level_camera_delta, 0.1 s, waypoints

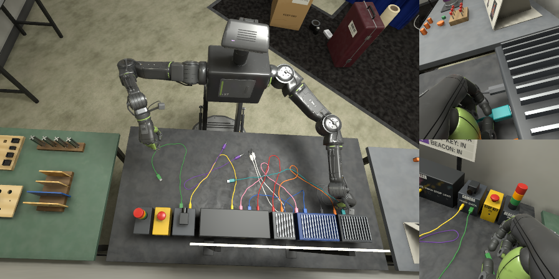R -170 1027 421, 38 93 -4, -8 -1 -100, 4, tips 17 33 106, 18 61 108, 6 44 74, -10 40 66, -21 39 59. L 741 1217 155, 3 94 -35, -99 -3 -16, 0, tips 15 -38 107, 19 -53 109, 7 -45 63, -10 -43 56, -22 -42 51. Base. Camera 1258, 5 92 40, 100 -6 0

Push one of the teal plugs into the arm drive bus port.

R500500499499500500500t500500500i500500500m500500500r500500500l500500500 L498497495500501500501t504493496i502509495m500500501r500500500l500500500 B500500500
